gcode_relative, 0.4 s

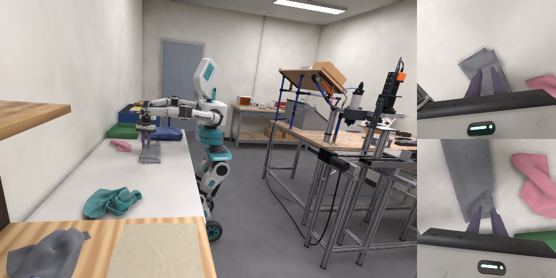R 564 -45 925, 0 0 -100, 96 -27 0, 26. L 547 263 923, 0 0 -100, 95 -31 -1, 26. Base. Camera 397 1733 1455, -19 -94 -29, -98 17 9

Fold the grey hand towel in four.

T1 G91 G1 X4.0 Y-6.7 Z-8.3 A0.0 B0.0 C-13.3 S26.2
T2 G91 G1 X6.6 Y6.0 Z-6.8 A-0.4 B0.2 C-15.6 S26.0
